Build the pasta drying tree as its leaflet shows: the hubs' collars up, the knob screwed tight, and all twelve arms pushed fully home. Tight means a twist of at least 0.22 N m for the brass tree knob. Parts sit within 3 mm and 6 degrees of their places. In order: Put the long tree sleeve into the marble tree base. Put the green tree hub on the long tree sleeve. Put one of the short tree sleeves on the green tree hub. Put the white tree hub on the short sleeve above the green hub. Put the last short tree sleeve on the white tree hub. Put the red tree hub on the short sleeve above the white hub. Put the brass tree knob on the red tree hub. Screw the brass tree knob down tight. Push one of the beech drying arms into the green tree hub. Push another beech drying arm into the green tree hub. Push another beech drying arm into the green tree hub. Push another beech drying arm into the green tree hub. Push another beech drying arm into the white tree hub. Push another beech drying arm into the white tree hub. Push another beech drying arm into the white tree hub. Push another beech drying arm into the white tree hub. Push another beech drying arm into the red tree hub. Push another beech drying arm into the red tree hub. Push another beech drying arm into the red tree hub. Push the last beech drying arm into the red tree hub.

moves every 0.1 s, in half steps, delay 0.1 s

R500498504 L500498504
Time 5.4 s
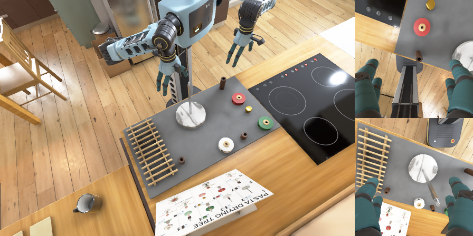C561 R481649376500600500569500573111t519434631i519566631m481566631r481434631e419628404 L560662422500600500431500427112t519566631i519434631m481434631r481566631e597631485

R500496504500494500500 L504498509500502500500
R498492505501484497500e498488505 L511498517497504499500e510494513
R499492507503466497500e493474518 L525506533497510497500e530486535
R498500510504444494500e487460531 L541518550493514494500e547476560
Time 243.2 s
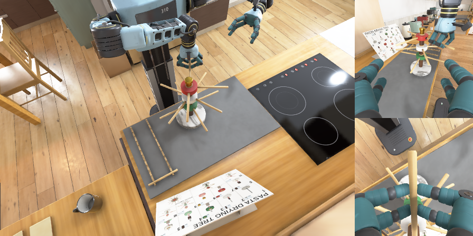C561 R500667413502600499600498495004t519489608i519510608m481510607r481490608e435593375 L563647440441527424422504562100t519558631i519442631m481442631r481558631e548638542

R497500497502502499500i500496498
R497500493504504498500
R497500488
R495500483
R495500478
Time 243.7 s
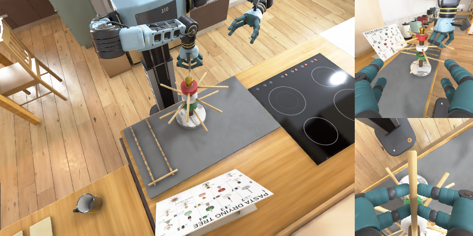C561 R500668412502600501600498493004t519489608i519510608m481510607r481490608e434594374 L563647440441527424422504562100t519558631i519442631m481442631r481558631e548638542

R495500472
R495500472
R495500472
R495500478
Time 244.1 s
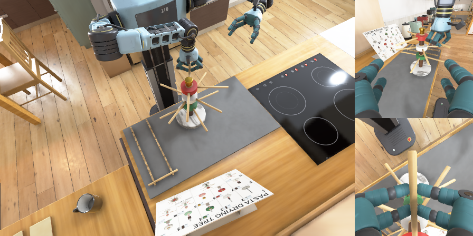C561 R500668407503600501600498493004t519489608i519510608m481510607r481490608e432595373 L563647440441527424422504562100t519558631i519442631m481442631r481558631e548638542

R497498482
hold
R498498494i500497498m500497498r500503498
R497500499t500501499i500499499m500499499r500501499
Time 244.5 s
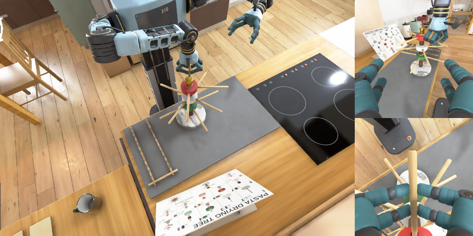C561 R500668404502600501600498493004t519489608i519510608m481510607r481490608e431596372 L563647440441527424422504562100t519558631i519442631m481442631r481558631e548638542

Rt500499500i500501500m500501500r500499500
R496500502t500496500i500503500m500503500r500497500
Rt500495500i500505500m500505500r500495500
Rt500492500i500509500m500508500r500492500
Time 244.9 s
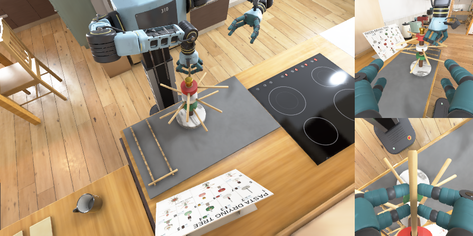C561 R500668404502600501600498493008t519487608i519512608m481512608r481488608e431596372 L563647440441527424422504562100t519558631i519442631m481442631r481558631e548638542

Rt500495501i500507501m500506501
Rr500496501
hold
R493488499501498502500
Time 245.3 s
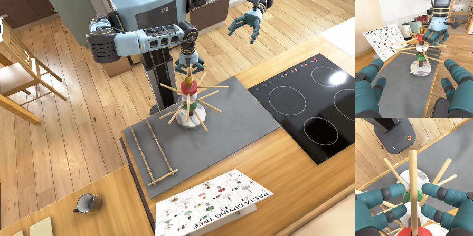C561 R500668404502600501600498493021t519481609i519519609m481518608r481481608e431596372 L563647440441527424422504562100t519558631i519442631m481442631r481558631e548638542

R486472497501494502500e487486501
R469462489504486505500t500501500i500499500m500499500r500501500e472484496
R445464482506472508500t500503498i500495498m500496498r500505498
R416478470509454516500t500501499i500498499m500499499r500502499
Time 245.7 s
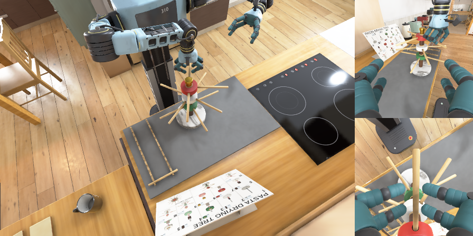C561 R497664403501600502600499498021t519481609i519519609m481518608r481481609e427594372 L563647440441527424422504562100t519558631i519442631m481442631r481558631e548638542

R388500456509436522500t500504498i500495497m500495498r500505497
R375520440505424526500t500501500i500499500m500499500r500501500
R377534424500418526500t500503499i500496498m500496498r500504498e425526482
R396542409492416521500t500499502i500501502m500501502r500499502e432522488
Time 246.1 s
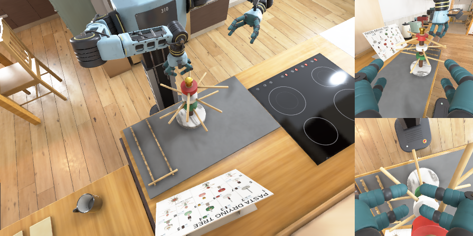C561 R483663397491599504596507527014t519484607i519515607m481515607r481485607e417597368 L563647440441527424422504562100t519558631i519442631m481442631r481558631e548638542

R423548396485418515500e442520492
R447554379480422509500e447524492
R461562367477424503500e452528494
R469570359477428503500e452530494
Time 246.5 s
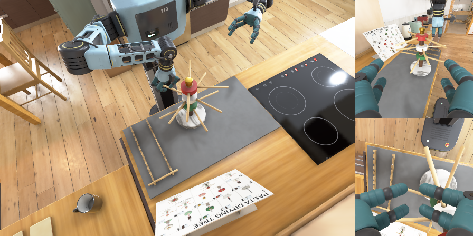C561 R469670381483598492573518566015t519484609i519515608m481515609r481485609e406600366 L563647440441527424422504562100t519558631i519442631m481442631r481558631e548638542

R470574356479430502500e457534496
R471578356480432504500e464538496
R471578356479434502500e464536498
R471580356477436503500e469536498
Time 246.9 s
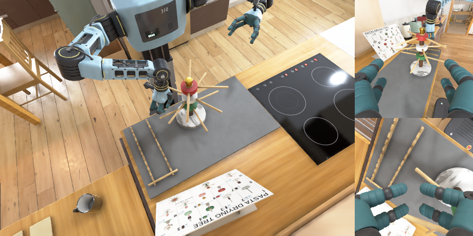C561 R465682357488597477542526587016t519484609i519516609m481516609r481484609e398606365 L563647440441527424422504562100t519558631i519442631m481442631r481558631e548638542

R470580356477436503500e471536499
R470582356479438502500e478540499
R471582356478438500500e478552499
R474584357478438499500e484562498
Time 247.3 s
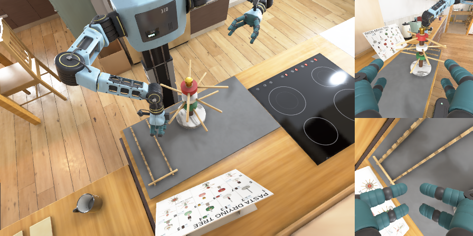C561 R461695333497593464510536593016t519484609i519516609m481516609r481484609e394612365 L563647440441527424422504562100t519558631i519442631m481442631r481558631e548638542

R475586359480440498500
R475582369480444498500
R480570387481452497500
R485558409485460495500
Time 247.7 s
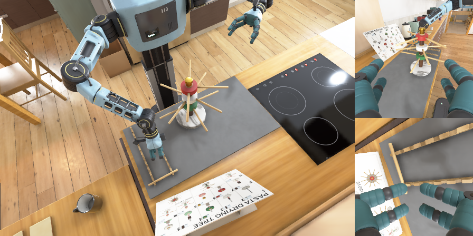C561 R458709310511590457479544587016t519484609i519516609m481516609r481484609e393621365 L562647440441527424422504562100t519558631i519442631m481442631r481558631e548638542

R489546429488470497500
R492538445490478496500
R497534456492484497500
R498528468
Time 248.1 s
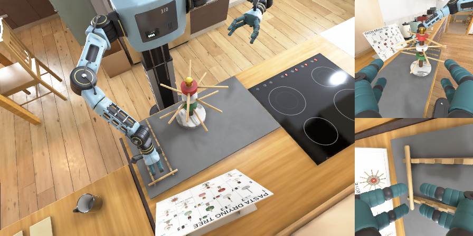C561 R457718297521587455464550579016t519484609i519516609m481516609r481484609e397628364 L562647440441527424422504562100t519558631i519442631m481442631r481558631e548638542

R501518482
R499508492497498499500
hold
hold
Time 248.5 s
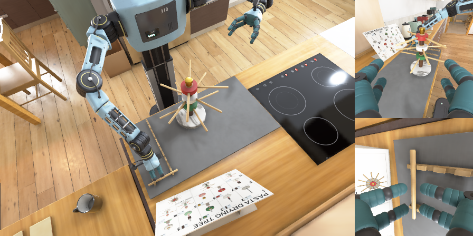C561 R457721293523586454461552576016t519484609i519516609m481516609r481484609e400632364 L562647440441527424422504562100t519558631i519442631m481442631r481558631e548638542

hold
R504516494
R508532483
R512544477
